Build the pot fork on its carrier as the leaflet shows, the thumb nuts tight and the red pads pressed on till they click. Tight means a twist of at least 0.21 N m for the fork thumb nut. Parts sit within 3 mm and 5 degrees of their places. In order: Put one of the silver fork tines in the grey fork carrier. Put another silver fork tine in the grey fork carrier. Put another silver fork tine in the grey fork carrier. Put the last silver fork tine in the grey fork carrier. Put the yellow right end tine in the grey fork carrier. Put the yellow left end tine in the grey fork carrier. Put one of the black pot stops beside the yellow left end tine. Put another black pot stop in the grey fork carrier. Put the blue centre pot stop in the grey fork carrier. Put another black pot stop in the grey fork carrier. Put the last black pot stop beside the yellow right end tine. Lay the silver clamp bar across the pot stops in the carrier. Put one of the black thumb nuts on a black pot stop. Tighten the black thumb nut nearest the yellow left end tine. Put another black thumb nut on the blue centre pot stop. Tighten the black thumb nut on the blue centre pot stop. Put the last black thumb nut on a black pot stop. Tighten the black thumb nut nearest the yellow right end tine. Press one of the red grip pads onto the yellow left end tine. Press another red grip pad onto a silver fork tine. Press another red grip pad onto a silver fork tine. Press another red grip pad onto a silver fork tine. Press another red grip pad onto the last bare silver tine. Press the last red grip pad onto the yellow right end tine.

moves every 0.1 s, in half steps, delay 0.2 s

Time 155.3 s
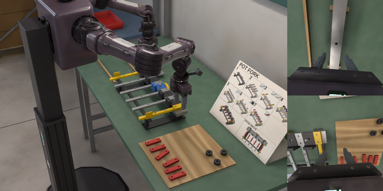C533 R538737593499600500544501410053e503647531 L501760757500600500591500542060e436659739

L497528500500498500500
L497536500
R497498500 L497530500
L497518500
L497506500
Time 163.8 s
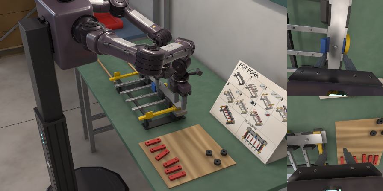C533 R538737592499600500544501410053e503646531 L521751650500600500590500543054e466653691

R530496449 L487440512
R542496428 L474440529
R550498415500498500500 L459454549e484454563
R553504413499496498500 L446474569e476452572
R556512413 L435488581e465468582
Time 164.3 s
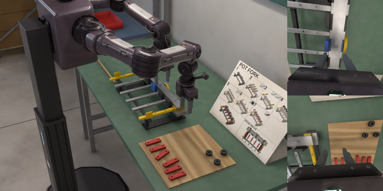C533 R548737576500600500545500411049e498647527 L516739656500600500590500543054e463643702

R554530411500498500500 L433496588
R553550413500498500500e518504514 L431500589
R547568424499498498500e530506528 L432500586
R537578441e535516534 L430500585501500502500
R520572463499498498500e532518534 L432498586
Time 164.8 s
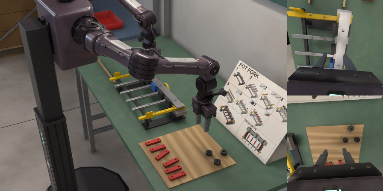C533 R562746555499600500547500412049e500648529 L500737678500600500590500543054e449637727

R508556484 L433498588
R500534497 L432498586
R496516501 L432500586
L432498586
L432498586
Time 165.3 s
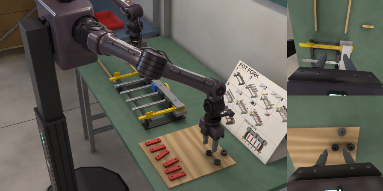C533 R567762547500600500548500412049e505651534 L480737704500600500590500543054e428636745

R498498501 L433498585
L433500585
L432500586
L432498586
L433498585
